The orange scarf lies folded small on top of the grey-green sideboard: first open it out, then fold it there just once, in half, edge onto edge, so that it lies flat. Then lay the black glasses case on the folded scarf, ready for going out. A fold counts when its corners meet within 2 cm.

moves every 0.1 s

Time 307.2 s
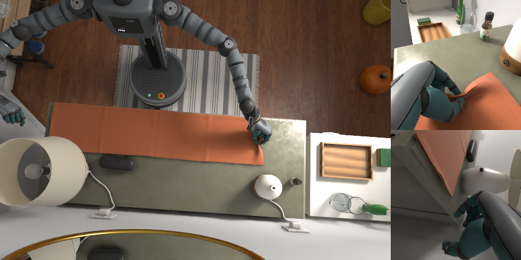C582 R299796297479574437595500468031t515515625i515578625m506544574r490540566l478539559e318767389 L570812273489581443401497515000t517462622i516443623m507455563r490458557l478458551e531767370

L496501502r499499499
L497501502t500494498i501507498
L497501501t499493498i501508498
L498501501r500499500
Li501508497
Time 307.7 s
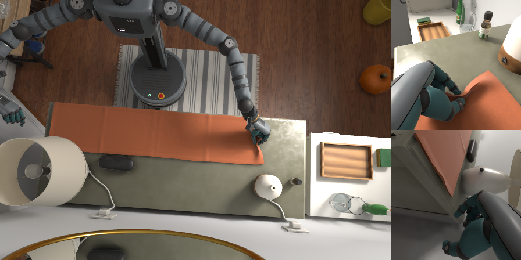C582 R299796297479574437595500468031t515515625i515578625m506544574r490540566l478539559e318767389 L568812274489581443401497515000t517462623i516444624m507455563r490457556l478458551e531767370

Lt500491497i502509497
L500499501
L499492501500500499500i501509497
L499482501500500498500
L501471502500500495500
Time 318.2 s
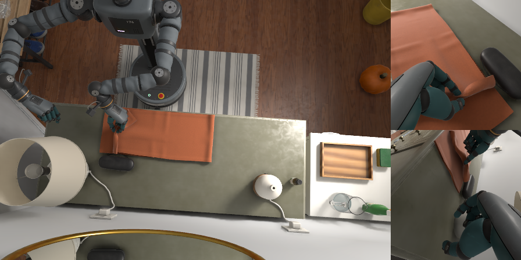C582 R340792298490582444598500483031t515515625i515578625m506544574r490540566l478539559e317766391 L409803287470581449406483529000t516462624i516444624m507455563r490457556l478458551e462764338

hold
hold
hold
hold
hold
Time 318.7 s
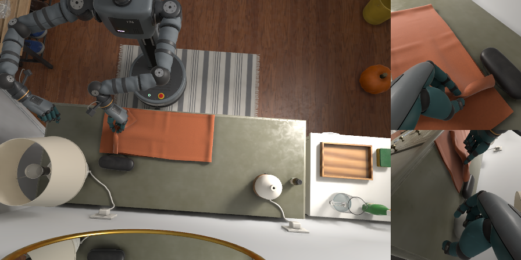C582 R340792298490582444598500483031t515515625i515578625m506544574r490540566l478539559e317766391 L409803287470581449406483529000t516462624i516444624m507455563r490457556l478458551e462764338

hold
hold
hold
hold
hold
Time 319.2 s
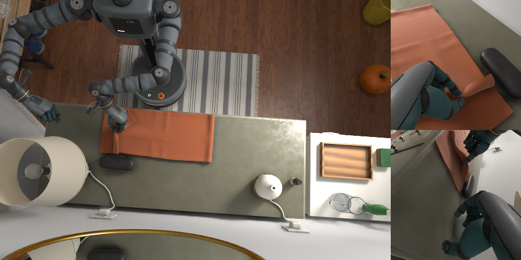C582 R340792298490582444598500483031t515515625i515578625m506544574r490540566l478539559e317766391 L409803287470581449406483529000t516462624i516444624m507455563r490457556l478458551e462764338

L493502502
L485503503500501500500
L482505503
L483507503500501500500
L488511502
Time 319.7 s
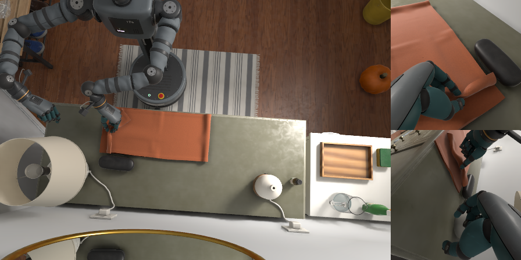C582 R339792299490582444598500483031t515515625i515578625m506544574r490540566l478539559e317766391 L400805288470581450406483530000t516462624i516444624m507455563r490457556l478458551e455765340

L494513502
L498509502t500493498i501506498m500500502r500501502l500501501
L498504502t500500499i500499500m500501507r500504504l501501502
L497501502t499508500i499492501m499500507r500502508l501502507
L495500502500501501500t499506500i499494501m499501509r500501507l501501505
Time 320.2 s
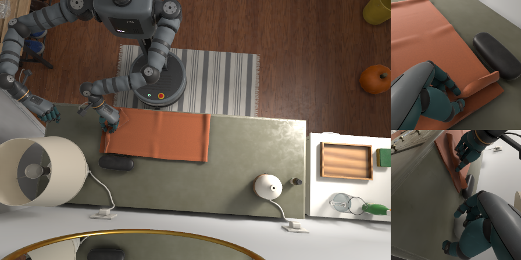C582 R340792298490582444598500483031t515515625i515578625m506544574r490540566l478539559e317766391 L398808288469581450406483530001t516464623i516442625m507456568r490460561l479460554e452767341

L493500501500503501500t499511501i498489501l500501503
L492499501501505502500t500504501i499496501r500500502l500500502
L490498502t500508500i499493500m500500501
L488496503t500502500i500499500r500500501l500500502
L489492503499501500500t500506500i500494500
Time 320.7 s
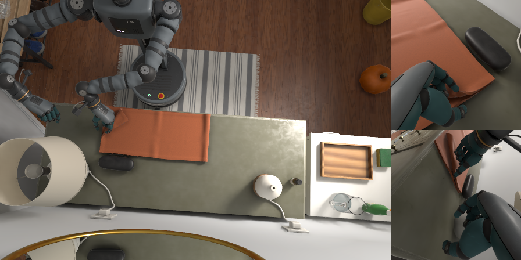C582 R340792298490582444598500483031t515515625i515578625m506544574r490540566l478539559e317766391 L391807289465581452408481535016t515475624i515432626m506457574r490460566l478460559e448767342

L494486502i500495500
Re501500497 L506481501500500500500e502485499
L518478500t501500500i500500499
L532482500500502498500t500499500
L541489500500504495500t500497500i500503500e538484491
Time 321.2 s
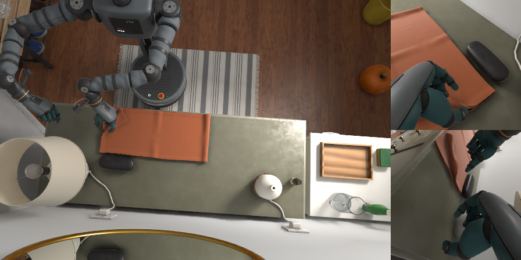C582 R340792298490582444598500483031t515515625i515578625m506544574r490540566l478539559e317766391 L399797289466581453409483537021t515478624i515429625m506457574r490460566l478461559e454761340

L546495500500504494500t500496500i500503500l501500500e541485493
L547498501500504494500t500498500i500501500e540493495
L547499501500505493500i500501500e540495498
L547499500500505493500t500495499i500505499m500500499r500500499l500500499e540495501
L545499500501505494500t500498500i500501500m500500501r500500501l500501500e539496504
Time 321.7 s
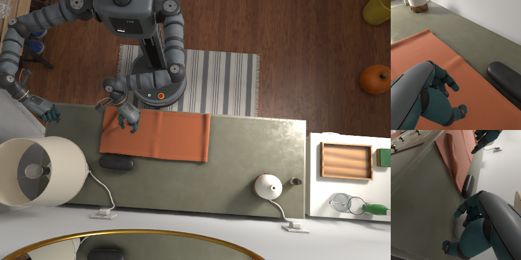C582 R340792298490582444598500483031t515515625i515578625m506544574r490540566l478539559e317766391 L425795288472585455411495545014t515473624i515432625m506457573r490460566l479461559e478756338

L541500500501504495500t500497500i500503500m500500501r500500501e535496506
L534500501500503495500i500502501l500500501
L526499501500503496500i500503500
L514500501t500497499i500503499m500500499r500500499
L505501501t500499500i500501500m500499500
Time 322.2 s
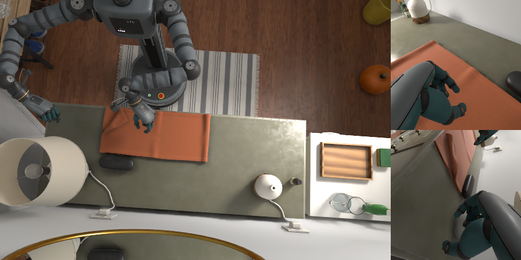C582 R340792299490582444598500483031t515515625i515578625m506544574r490540566l478539559e317766391 L439795288475587457413500550010t515470624i516435625m506457574r490460566l479461560e493755341

L501501501t500497499i500504499m500500499l500500499
Lt501493498i501508498m500500497r500500497l500500497
Lt501489497i501512497l501500497
Li501508498m500500497r500500497
L502501501t499507502i499493502m500500502r500500502l500500502
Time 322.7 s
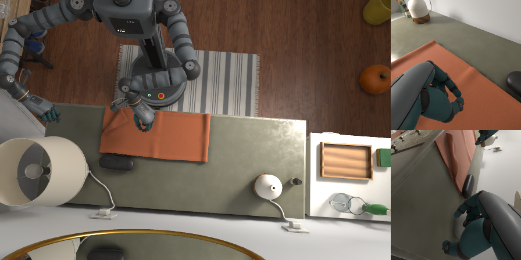C582 R340792298490582444598500483031t515515625i515578625m506544574r490540566l478539559e317766391 L439795288475587457413500550000t516461621i517446622m506457571r490460563l479461557e493755341

L503501500r500500502l500500502
L504500500r500500502
Li499497501m500500502r500500501l500500501
Lm500500501
L501501501
L500502501500500499500t500498500i500503500
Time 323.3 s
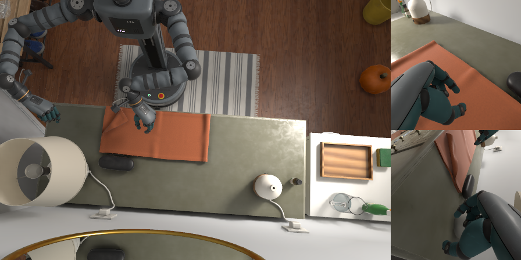C582 R340792298490582444598500483031t515515625i515578625m506544574r490540566l478539559e317766391 L439795287475587457413500550010t515471624i515435626m506457574r490460566l478461559e493755341

L491506503503501496500t500496500i500504499
L480511505506503493500t500499500i500502500
L473515506509504491500t500496500i501504500
L471517507510504490500t500499500i500501500
L476518506508503491500t501494499i501506498m500500498r500500499l501500499e465500497
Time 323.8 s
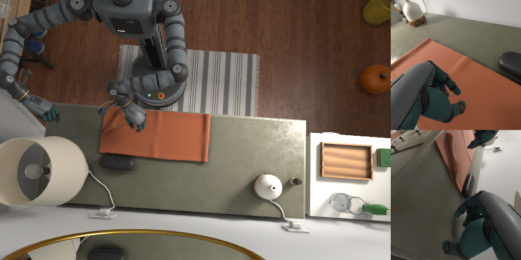C582 R339792298490582444598500483031t515515625i515578625m506544574r490540566l478539559e317766391 L429801290486594469416505555004t515467624i516440625m506457574r490460566l478461559e478757338

L484518505506502494500t500498500i500503500m500499500r500500501l501500500
L489516505503502497500t500499500i500502500r500499500
L491515507t500495499i501505499m500500499r500500499l500500499
L487510511500502500500t500498500i500500501m500500501r500500501l500500501
L482504514t500498499i500502499m500501500r500501500l500500501
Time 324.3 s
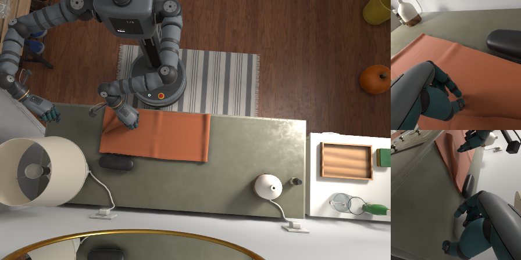C582 R340792298490582444598500483031t515515625i515578625m506544574r490540566l478539559e317766391 L421809293491596475419507558000t516462623i517445625m506456573r490460565l479461559e469759337

L479501516500502500500t499502501i499498501m500500501r500500501l500500501
L479500517500502501500t499501501
L479500516500502501500
L479500516500502500500i500499500
L479500516500502500500
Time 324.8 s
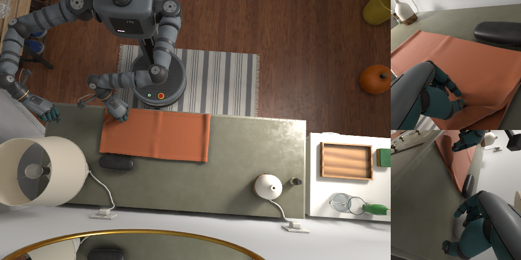C582 R340792299490582444598500483031t515515625i515578625m506544574r490540566l478539559e317766391 L409809301490596476421507561000t515463624i516443626m506456574r490460566l479461560e459761339

L480501516500502500500
L480500515500502500500e479496506
L481497515499502500500
L487485510
L497474504
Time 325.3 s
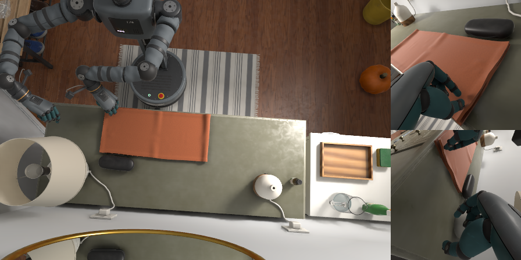C582 R339792299490582444598500483031t515515625i515578625m506544574r490540566l478539559e317767390 L397806309489596475423508563000t515463624i516443625m506456574r490460566l479461560e449759342

L518474495501499501500
L539482486501497501500e531480493
L548487481500496500500e538475495
L549488482500496500500e537471500
R500501502 L549488486e540472504
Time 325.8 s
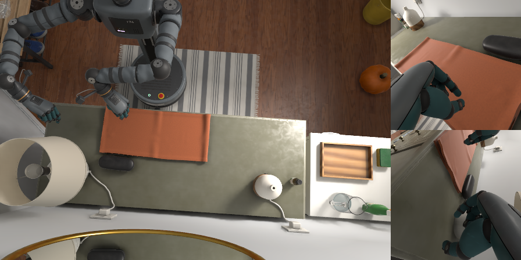C582 R340792298490582444599500483031t515515625i515578625m506544574r490540566l478539559e317766390 L416796301490596475420507559000t515463624i516443625m506456574r490460566l479461560e466747340

L551488489502500500500e544480505
L553490493504503499500e547482509
L553491495505506499500e549486513
L551491497505507500500e548493515
L549492497504507500500e545498517
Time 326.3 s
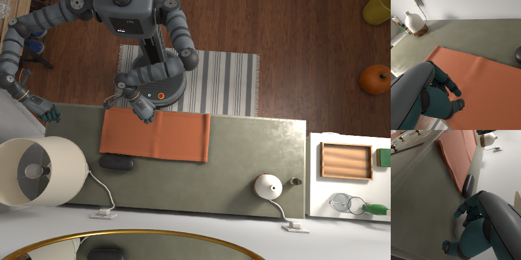C582 R340792298490582444598500483031t515515625i515578625m506544574r490540566l478539559e317766391 L444790297489598483424503565000t515463624i516443625m506456574r490460566l479461560e493739345

L541494497503506500500e535500516
L532495498503504500500
L518497500502502499500
L506500501
L501501501
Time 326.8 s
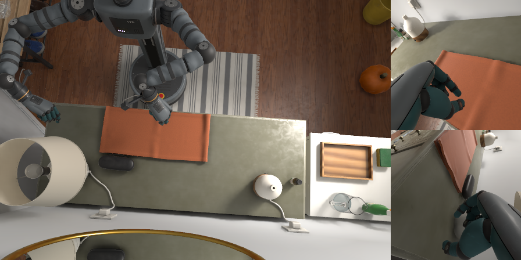C582 R340792299490582444598500483031t515515625i515578625m506544574r490540566l478539559e317767391 L458787296488599488429500571000t515463624i516443625m506456574r490460566l479461560e506739351

hold
Ri500501500
Rt500498500i500504500m500500503r500500501
Rt500490501i501512501m499501518r500498510l501498505
Rt500481500i504519500m498520540r498508536l501498523
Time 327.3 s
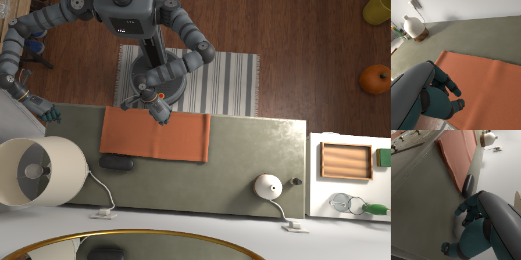C582 R340792298490582444598500483041t515509625i516587626m506543586r490538573l479538563e317767391 L458787296488599488429500570000t515463624i516443625m506456574r490460566l479461560e506739351

Rt500477498i505519499m498553545r497543553l498520545
Rt500483498i504515498m499553530r496560543l491556540
Rm500537510r498554518l492561519
Rt500497499m500518500r501526501l496540499
Rm500510500r501513498l500518493
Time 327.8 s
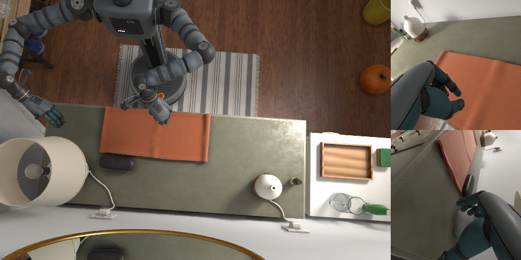C582 R340792298490582444598500483096t515488623i521606624m504603625r487601623l472598605e317767391 L458787296488599488429500570000t515463624i516443625m506456574r490460566l479461560e506739351

Rl500508496
R502500501m500502500 L502501502t500502500i500498500
R510499500502503499500l500502499 L512498505500502500500t500503500
R520498497504508497500 L526495508501504499500t500502500
R529497495505512496500 L537493511501506498500t500505500i499495500
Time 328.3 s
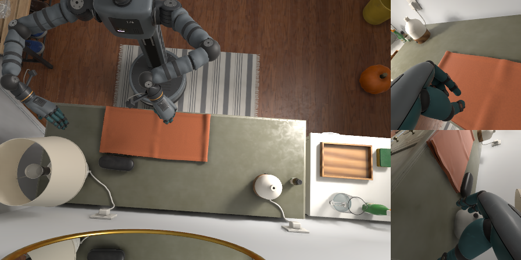C582 R345792297488585448597498475096t515488623i521606624m504606625r487607622l472605602e317766389 L465786298489599489432501573002t515466624i516441625m506456574r490460566l479461560e511740354

R534496495506514495500 L543493514502508498500t500501500i499498500
R535496494507514495500 L545492515502508498500t500506500i499494500
R535496494507515495500 L546491515502508497500t501501500i500499500e530509532
R535496494507515494500 L545491515502508497500t501507500i500494500e526509533
R534496494507515494500 L545492515502508497500t500501500i500499500e523512533
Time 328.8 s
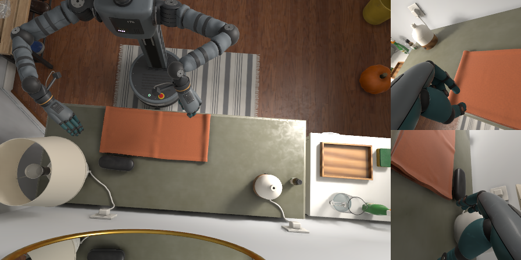C582 R364790294485592464585494448096t515488623i521606624m504606625r487607622l472605602e321765380 L490781305492599494444501583011t515472624i515435625m506456574r490460566l479461560e529745371

R534496494508515494500 L545491515502508497500t500506500i500493500
R535496493507515494500 L546491515502508497500t500501500i500499500
R533497492507515494500 L545491515502508497500t500506500i500493500
R531498491506515494500t500501501i500499501m500498500r500498500l500499501e521490476 L545491515502508497500t500501500i500499500
R527499487504516493500t500500501i501500500m500499500r500499500 L543492515502507497500t500506500i500494500
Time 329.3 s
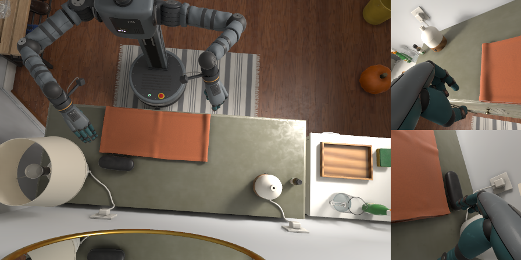C582 R382788289487597480566494425096t515488623i521604625m504605625r487606622l472604602e331761367 L516775313496600498457500590018t515476624i516430625m506456574r490460566l479461560e538755388

R524501483503516492500t500502501i500499500m500498500r500498500 L540492514501507497500t500501500i499499500
R520504479501516492500t500501500i500501500m500501500r500501500 L533493512501506497500t500506500i499494500
R518505476500515492500m499500500r500501500 L525494510501505497500t500510500i500490500
R516506475499515491500m500501500r500501500 L514497506501503498500t500513500i500487500
R515506475499516492500i500498501m500499500r500499500l500499500 Li500491500
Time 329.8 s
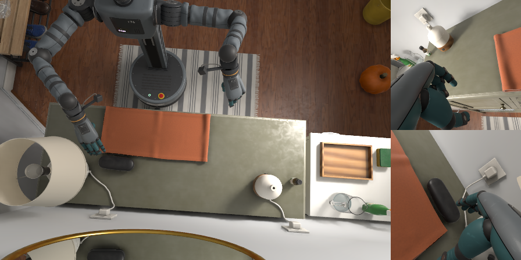C582 R394790275497599485539487409096t515489623i521606624m504605625r487606622l472603603e342761357 L530772317500600500466500594038t515489625i515417626m506456574r490460566l479461560e540760395

R515506475499516492500i500499500l501500500
R516505475499515492500
R516505475499515492500i500501500
R516506476498515492500t500501500m500499500l500499501
R515506477498515492500
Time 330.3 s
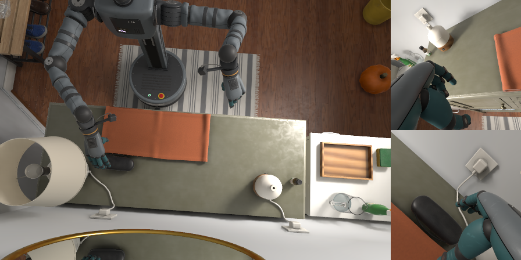C582 R403793260508598483509482402096t515490623i521604625m504604625r487605622l472603603e357762349 L530772317500600500465500594041t515492624i515415625m506456574r490460566l479461560e540760395

R514505478499514492500 L499500502
R512504481499512493500
R509504486499510495500
R505502493499506497500
hold
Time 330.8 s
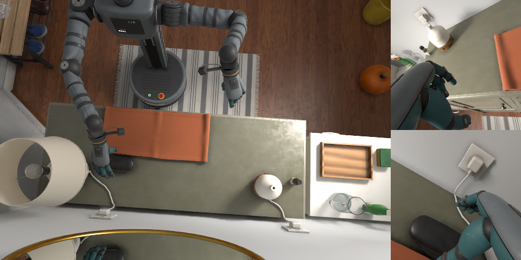C582 R409794252514597480490481402096t515490623i521604625m504604625r487605622l472603603e373762345 L530772317500600500465500594041t515492624i515415625m506456574r490460566l479461560e540760395

hold
hold
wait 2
L498501501
R498500503 L497500501
L497500502
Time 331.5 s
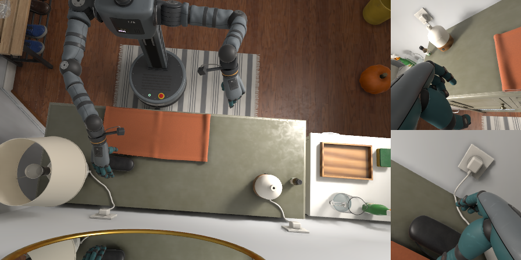C582 R409794252514597480490481402096t515490623i521604625m504604625r487605622l472603603e372762345 L530772317500600500465500594041t515492624i515415625m506456574r490460566l479461560e540760395

hold
hold
R499511503502500500500t500501501i500498501m500498500r500498500l500499501
R499521502503499500500t500502501r500497500
R499525501504499499500
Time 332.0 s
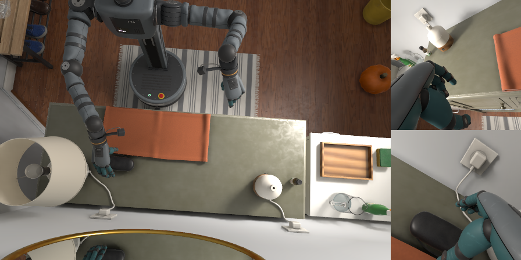C582 R409799252514597482490484402096t515491624i521602625m504602625r487603622l472601604e373764345 L530772317500600500465500594041t515492624i515415625m506456574r490460566l479461560e540760395

R498524502504500499500i500499500m500499500
R498520503503500500500m500499500
R498515502503500500500
R499509503i500504499
Ri500504499
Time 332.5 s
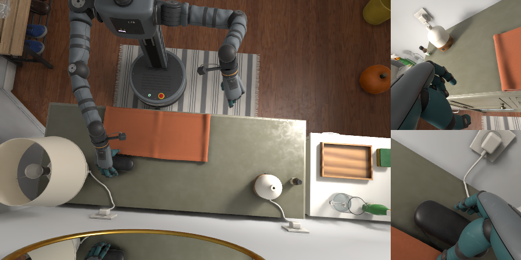C582 R409808252515598489491490401092t515492624i521598627m504601625r487602622l473600605e378767345 L530772317500600500465500594041t515492624i515415625m506456574r490460566l479461560e540760395

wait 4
R498500503
hold
hold
hold
Rt500504500i500498500m500496500r500496500l500498501
hold
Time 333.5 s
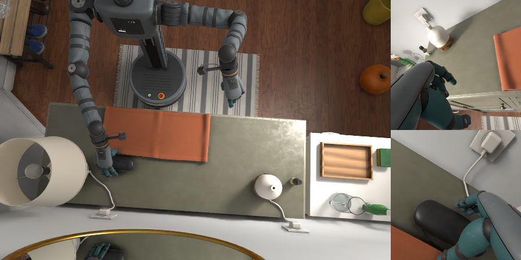C582 R408808252515598489491490401090t515494624i521599626m504599625r487600622l473599605e378767345 L530772317500600500465500594041t515492624i515415625m506456574r490460566l479461560e540760395

Ri500497499
Rt500503501i501500500r500495500l500497501
Rt500508501i500497500m500497500r500495500l500497501
Rt500504500i500496500m500495500r500497500
Rr500499500
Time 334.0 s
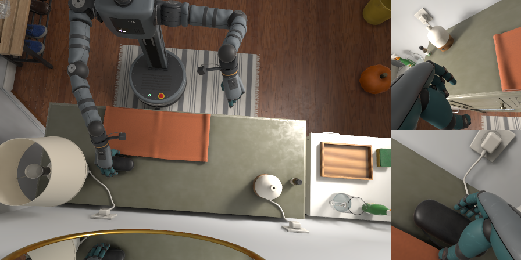C582 R408808252515598489491490401078t515501625i521594626m504594625r488594622l474591608e378767345 L530772317500600500465500594041t515492624i515415625m506456574r490460566l479461560e540760395

Rt500498499i500502499m500499500r500498500l499502499
Rt500505500i500499500m500498500r500495500l499500500
Rt500501500m500499500r500499500l499504499
R499501503t500504500i500494500m500496500r500497500l499501500
Rt500499500
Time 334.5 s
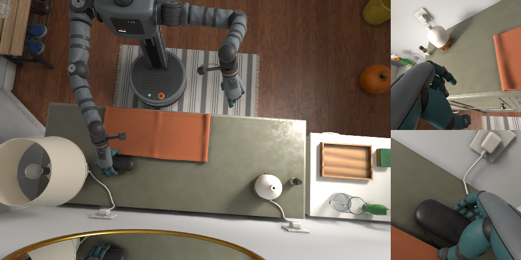C582 R408808252515598489490490401073t515503624i521591625m504591625r488590622l473591609e378767345 L530772317500600500465500594041t515492624i515415625m506456574r490460566l479461560e540760395

Rt500501500i500501500m500499500r500497500l500499500
Rt500506500i500499500m500499500r500496500l500497501
Rt500512500i500496500m500498500
R499501502t500513500i500494500m500497500l500498500
Rt500513500i500494501m500496500r500499500l500497500
R499501503m500495500
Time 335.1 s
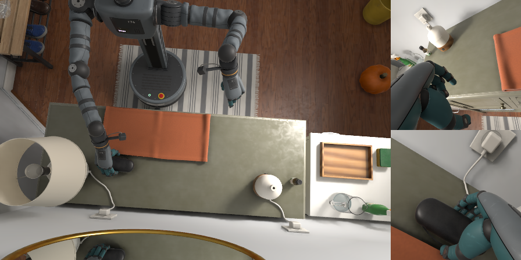C582 R408808252515598489490490401067t516507625i521589625m504589625r487588622l473587609e379767345 L530772317500600500465500594041t515492624i515415625m506456574r490460566l479461560e540760395

Ri500494500
Rt500510500i500495500m500496500
Rt500506500i500497500m500497500l500499500
Rt500506500i500494500m500495500r500499500l500497500
Rt500508499i500493500
hold
Rt500510499i500493500r500499500l500499500
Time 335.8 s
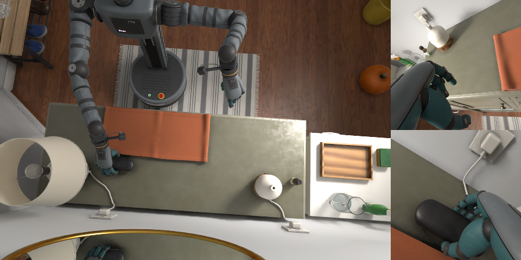C582 R408808251515598488490490401059t516513625i521587626m504586626r487586622l472583609e378767345 L530772317500600500465500594041t515492624i515415625m506456574r490460566l479461560e540760395

hold
R499498504
R499489504
R501479508i500493500m500495499r500499500l500499500e493487500
R506474518
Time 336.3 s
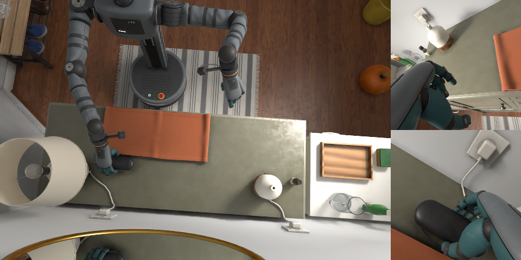C582 R409802253515598488490490401058t516512625i521586626m504585625r488585622l472582609e376765345 L530772317500600500465500594041t515492624i515415625m506456574r490460566l479461560e540760395

R511479529
R517491538
R521499543500499500500
R523503545
R523503544e492499502
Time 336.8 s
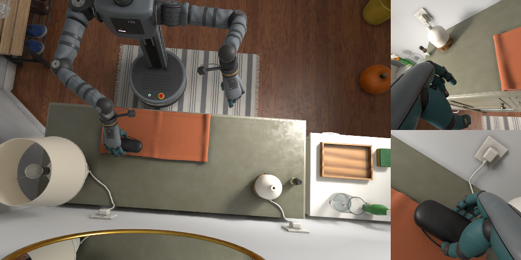C582 R420798274515598488491489401058t516512625i521585626m504585625r488585622l472582609e363764347 L530772317500600500465500594041t515492624i515415625m506456574r490460566l479461560e540760395

R521504540e497496500
R516506532
R511512523
R506516514
R502517507
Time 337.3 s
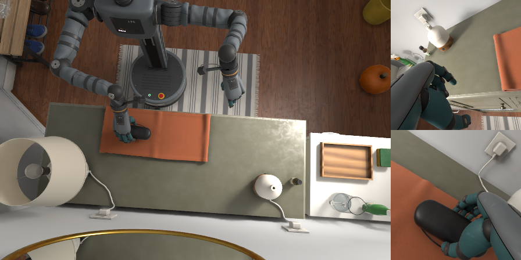C582 R428804287514598488491489401058t516512625i521585626m504585625r488585622l472582609e361766348 L530772317500600500465500594041t515492624i515415625m506456574r490460566l479461560e540760395

R500514502
hold
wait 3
Rt500506500i500497500m500498500r500499500
Rt500501500i500499500m500499500r500499500
R499500502t500499500i500501500m500501500r500501500l500501500
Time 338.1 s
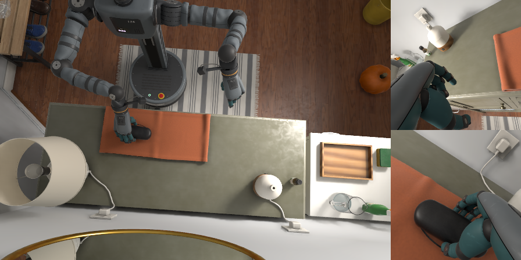C582 R428806287515598488491490401059t516511625i521586626m504585625r488585622l472582609e361767348 L530772317500600500465500594041t515492624i515415625m506456574r490460566l479461560e540760395

hold
R499500501t500499500i500501500m500502500r500502500l500502500
R499500501m500501500
R499499501t500492500i500506500m500506500r500506500l500507500
R499499501t500493500i500504500m500503500r500504500l500507499
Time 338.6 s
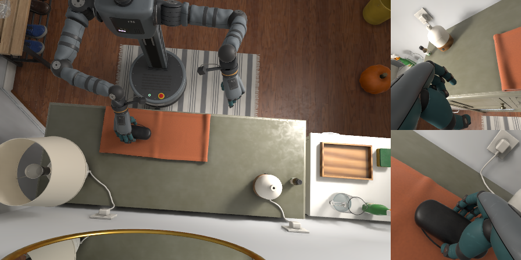C582 R428805287515598488491490401065t515509625i521588626m504588625r487588622l472586610e361767348 L530772317500600500465500594041t515492624i515415625m506456574r490460566l479461560e540760395

R499498501t500488499i500508500m500507500r500508500l500509497
R499495502t500495500i500504500m500504500r500504500
R499486502t500493500i500509500m500509500r500509500l499510496
R499477502t500498500i500504500m500504500r500504500l499507497
R497468504t500493500i500507499m500508500r500508500l500507497
